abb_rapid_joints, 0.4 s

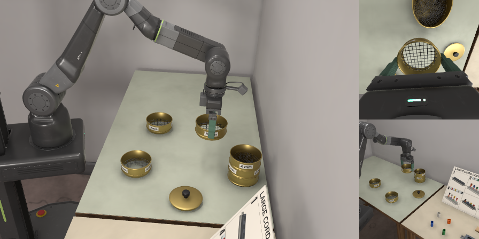R joints 15 43 67 0 70 2, 599 -216 174, -1 0 -100, -29 -96 0, 106. Torso joints 423. Base. Camera 245 -1250 878, 19 82 -53, 98 -21 3
MoveAbsJ [15.4,43.1,67.4,-0.1,69.8,1.8], vmax, fine, tool0;
g_MoveTo 106.1;
Set_torso [423.2];
Set_base [0.0,0.0,0.0];

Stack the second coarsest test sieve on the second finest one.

MoveAbsJ [17.9,51.7,50.9,-0.1,77.5,-0.8], vmax, fine, tool0;
g_MoveTo 96.1;
Set_base [0.1,0.0,0.0];
